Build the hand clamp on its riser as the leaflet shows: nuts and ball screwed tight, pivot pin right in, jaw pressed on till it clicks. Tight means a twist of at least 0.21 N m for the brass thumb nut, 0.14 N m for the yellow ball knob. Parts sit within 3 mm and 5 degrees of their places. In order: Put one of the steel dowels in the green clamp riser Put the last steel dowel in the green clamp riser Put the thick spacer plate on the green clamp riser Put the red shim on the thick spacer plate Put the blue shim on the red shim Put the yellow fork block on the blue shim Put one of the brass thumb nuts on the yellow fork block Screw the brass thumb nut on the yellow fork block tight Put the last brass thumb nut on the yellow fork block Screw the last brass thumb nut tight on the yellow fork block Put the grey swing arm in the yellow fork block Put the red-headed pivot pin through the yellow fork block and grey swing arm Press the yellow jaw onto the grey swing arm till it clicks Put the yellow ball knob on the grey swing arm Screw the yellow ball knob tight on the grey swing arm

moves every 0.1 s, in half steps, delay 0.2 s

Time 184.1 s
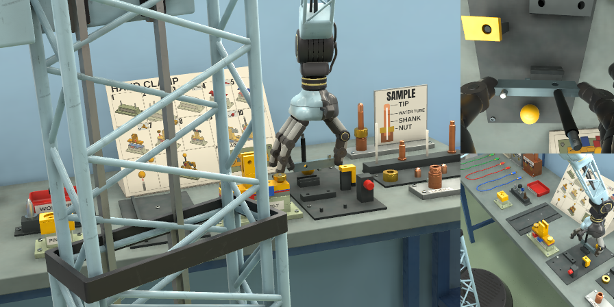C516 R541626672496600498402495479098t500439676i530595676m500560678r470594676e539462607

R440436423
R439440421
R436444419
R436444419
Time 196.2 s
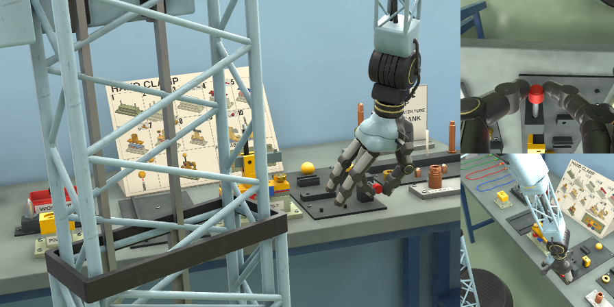C516 R570628621491598518403495478013t500479675i530599675m500516678r470596676e563455565

R420446478
R405470476498500501500
R397484474
R397488474498502501500
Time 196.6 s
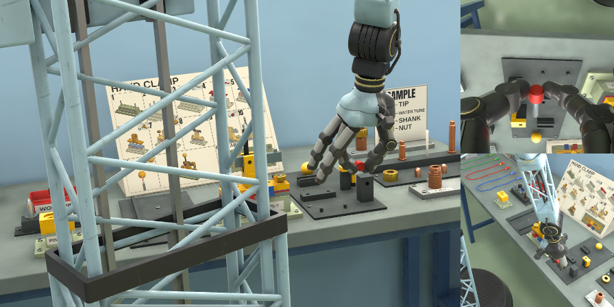C516 R555617617491598518403495478013t500479675i530599675m500516678r470596676e556440570

R396490472
R396492472e454478570
R397492474496500500500e453484569
R400492475e452488567
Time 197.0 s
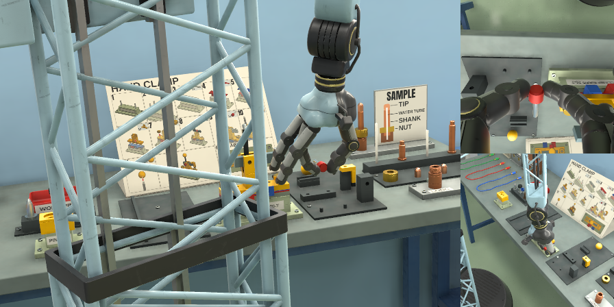C516 R534615611491598518402495479013t500479675i530599675m500516678r470596676e547434583

R397492474
R399490477
R413492490498500501500
R435494501
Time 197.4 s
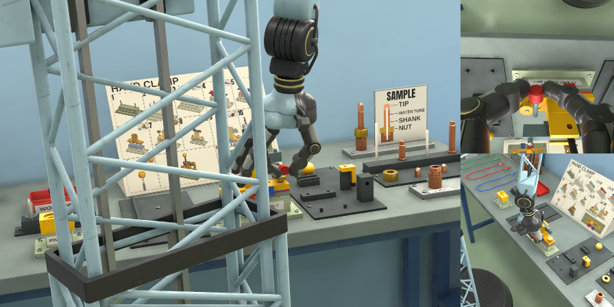C516 R512613606491598516402495480013t500479675i530599675m500516678r470596676e537432597

R464498506
R486498503
hold
R500500500500500500500
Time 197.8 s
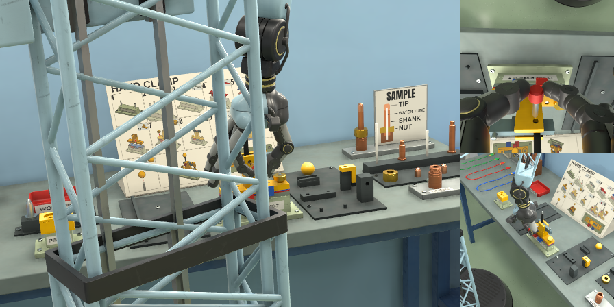C516 R505613606491598515402495480013t500479675i530599675m500516678r470596676e531432604

R500500500
hold
R499500503
R497500511
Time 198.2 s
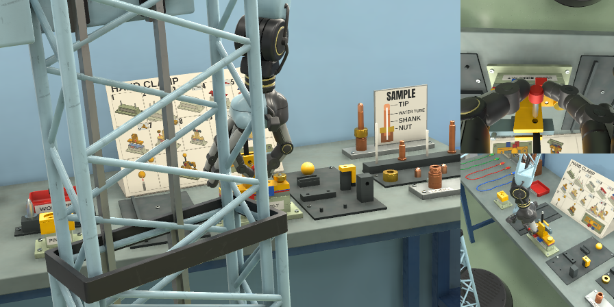C516 R505613606491598515402495480013t500479675i530599675m500516678r470596676e531432604

R496500518
R496500518
R497500511
hold
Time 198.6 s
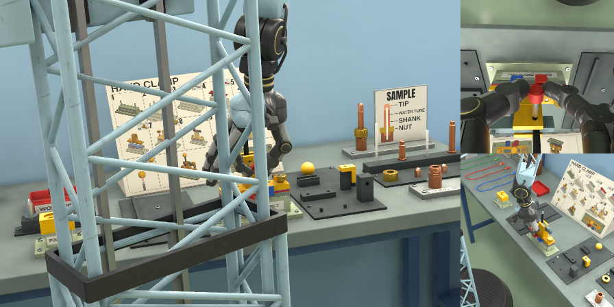C516 R504613610491598515402495480010t500480675i530599675m500514677r470596676e529432606

hold
hold
R499500510e502500499
R495500521
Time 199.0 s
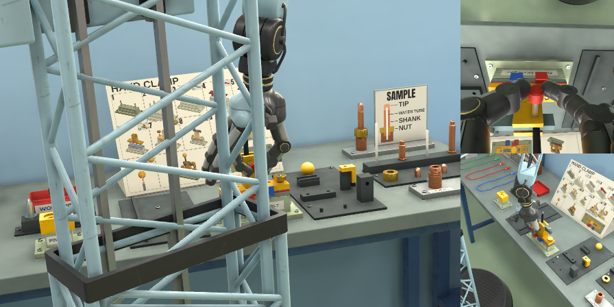C516 R504613610491598515402495480012t500480675i530599675m500515677r470596676e529432606

R494500526
R494500526
R495500525
R496500522t500510497m500484494
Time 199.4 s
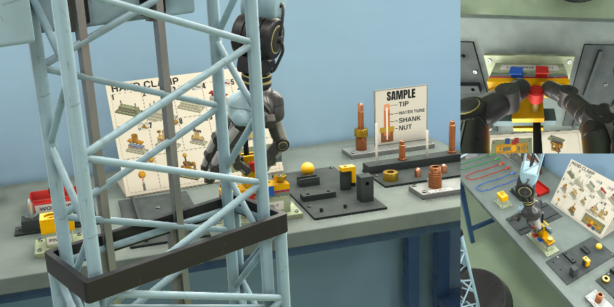C516 R503613614491598515402495480013t500480675i530599675m500515678r470596676e527431608

R496500518t500503499m500494498
R496500514t500499500m500500499
Rm500500499
Rt500499500m500500499
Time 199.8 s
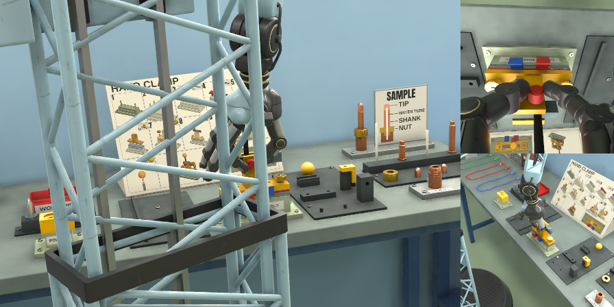C516 R502613618491598515402495480016t500478675i530599675m500517678r470596676e525431610

Rm500501500
Rt500497500m500502500
Rt500493500i500508495m500508500r500510495
R499498498t500493500i500514491m500508500r500517490
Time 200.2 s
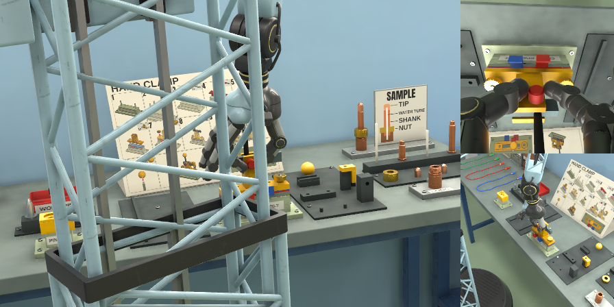C516 R503613618491598515402495480019t500477675i530599675m500519678r470596676e525431610

R501496490t500496500i500519487m500505500r500517490
R504496482i500515489r500515490
R505496477t500501500i500512491r500513490
R505496479i500507494
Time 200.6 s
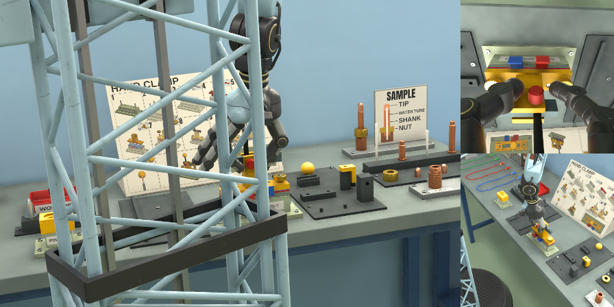C516 R503612616491598515402495480031t500471675i530618662m500525678r470617664e526431609

R503498489r500505495
Ri500501499r500504496
Rt500499500
Rt500503500m500497500
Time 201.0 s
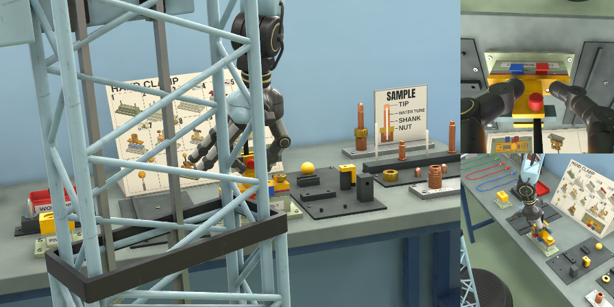C516 R504612614491598516402495480030t500472675i530621661m500525678r470620661e527431607

Rt500504500m500496500
Rm500496500
Rt500504500m500496500
Rt500504500m500496500
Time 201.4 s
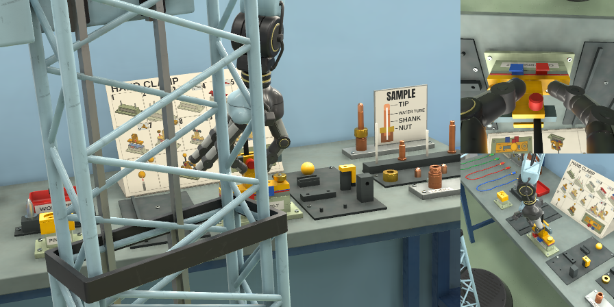C516 R504612614491598515402495480024t500475675i530623659m500522678r470620661e527431608

Rm500496500
Rt500504500m500496500
Rm500496500
Rt500503500m500496500
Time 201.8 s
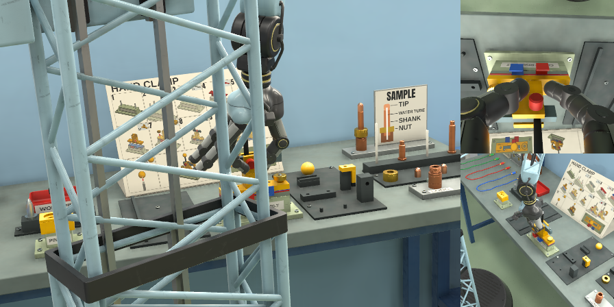C516 R504612614491598515402495480016t500479675i530623659m500518678r470620661e527431608

Rt500503500m500496500
Rt500503500m500496500
Rt500503501m500495500
Rt500503501m500495500
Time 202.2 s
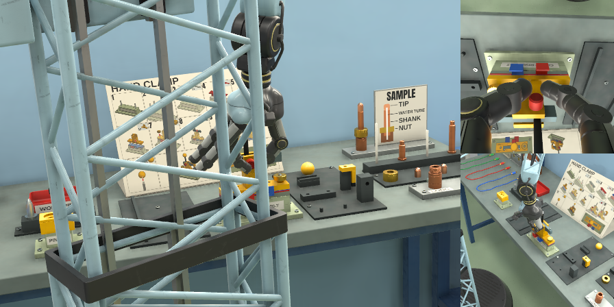C516 R504612614491598515402495480008t500482675i530623659m500513678r470620661e527431608

Rt500504500m500495500
Rt500505500
Rt500505500
Rt500505500
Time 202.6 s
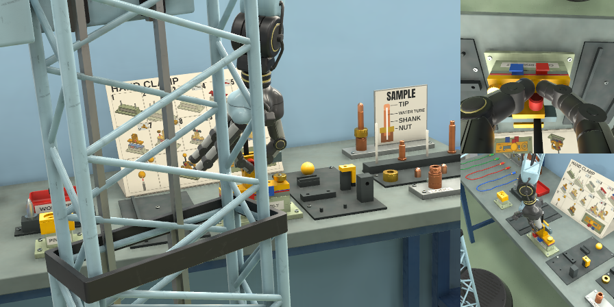C516 R504612614491598515402495480000t500486676i530623659m500508678r470620661e527431608

R498500505t500502499m500496498
R499500510t500507497i500499501m500488495r500502498
R498500513t500511495i500495504m500481491r500498501
R499498503t500514493i500492506m500477488r500495504
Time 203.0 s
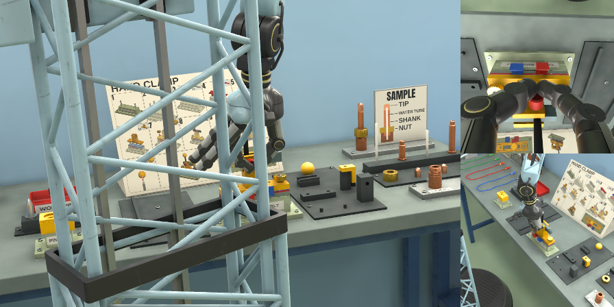C516 R503612615491598515402495480000t500488676i530622659m500507678r470620661e527431608

R501498490t500512495i500491507m500481491r500494505
R503500485t500513494i500492506m500480490r500496503
Rt500513494i500492505m500479489r500497502
Ri500492505r500497502
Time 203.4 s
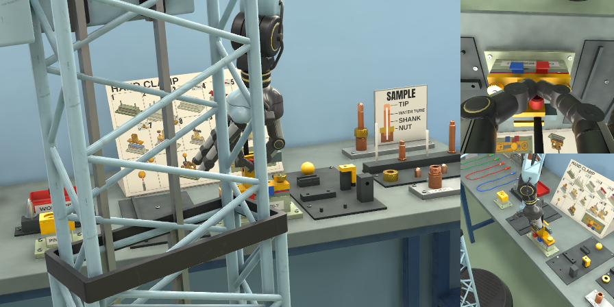C516 R504612614491598515402495480000t500489676i530613667m500506678r470611668e527430608

Ri500493504
Ri500492504r500497502
R502494495i500494503r500498501
R512474480t500504497i500504498m500491494r500504497
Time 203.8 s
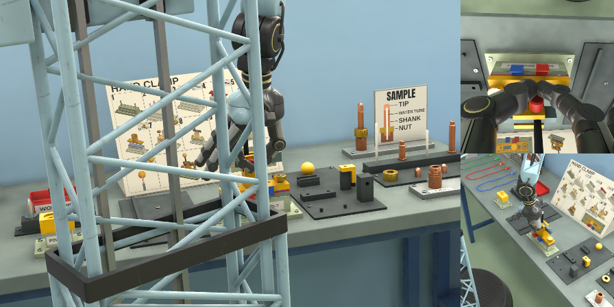C516 R504612614491598515402495480000t500489676i530603672m500506678r470608670e527431607

R528456469t500489499i500516490m500511499r500513490e522454445
R559454475499504498500t500480500i500516489m500523500r500515488
R587466492497508499500t500480501i500515489m500523502r500511491
R609480516493510499500i500511491r500507494
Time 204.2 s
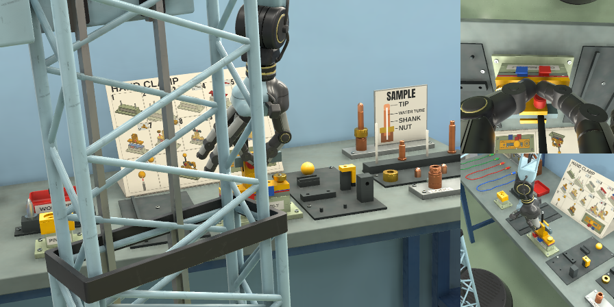C516 R510605609492598515402495481010t500481675i530614666m500515677r470617663e530423599

R623490529493510499500
R627496538493516499500m500502500
R621500543493524499500
R601508561492544502500
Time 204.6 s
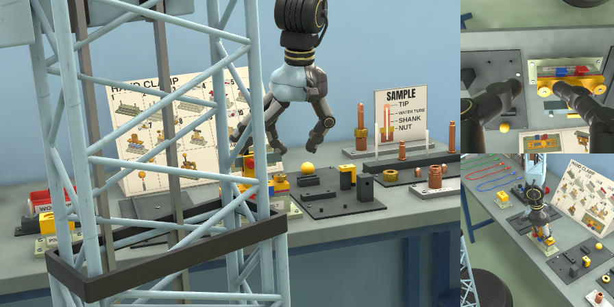C516 R533602614494599512401495489039t500468676i530624657m500530678r470624657e537420587

R579514578492564502500
R552518588493576504500
R536520587493578504500e460532581
R529520587493580504500e450536588
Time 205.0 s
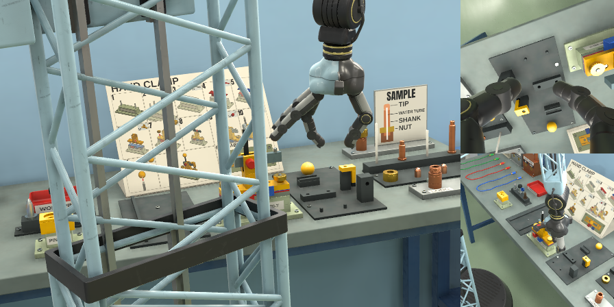C516 R551605630495600508407492535040t500467676i530624657m500530678r470624657e538426591

R527520588494580501500e448538585
R529520587494580501500e447540579
R528522585496578500500
R527530583496576500500
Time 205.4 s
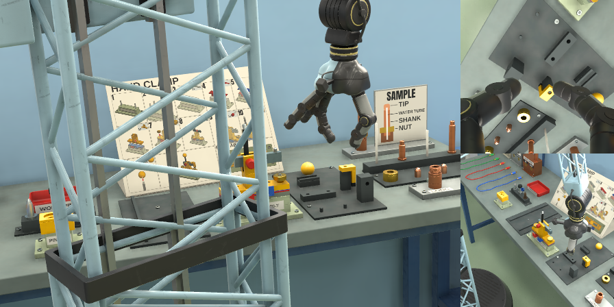C516 R557610648496600506441493580040t500467676i530624657m500530678r470624657e529434608

R522542574496566500500
R515556549497544499500
R508560523500522500500
R504540503502506499500
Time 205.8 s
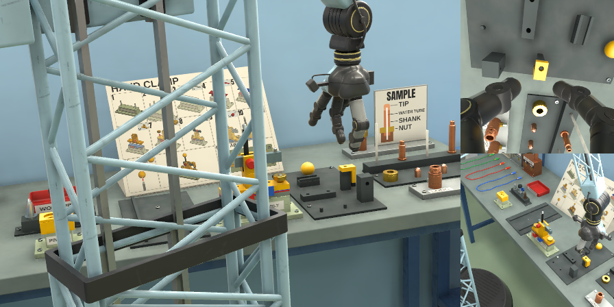C516 R561619661497600504477496597040t500467676i530625657m500530678r470624657e519447621

hold
hold
hold
R499504498
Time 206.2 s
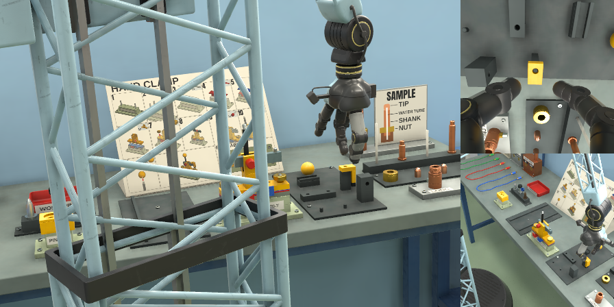C516 R561622661497600505478495597040t500467676i530625657m500530678r470624657e520452622

R501520497
R501538497500502500500
R500544496
R499538498
